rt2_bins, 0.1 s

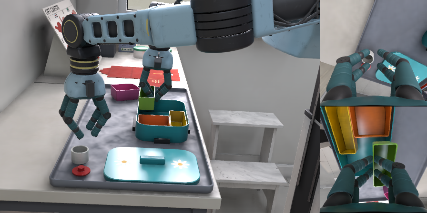R 408 -66 83, 4 0 -100, 100 -4 4, 0, tips 19 -7 130, 19 6 131, -19 6 131, -19 -7 131. L 567 158 73, 0 0 -100, -91 -42 0, 15, tips 19 16 131, 19 -16 131, -19 -16 131, -19 16 131. Base. Camera 447 908 422, -6 -93 -36, -100 4 6

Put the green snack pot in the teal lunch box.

0 128 129 125 128 128 128 254 128 128 128 128 128 128 128 128 128 128 128 128 128 128 128 128 128 128 220 128 128 128 128 128 128 128 128 128 128 128 128 128 128 128
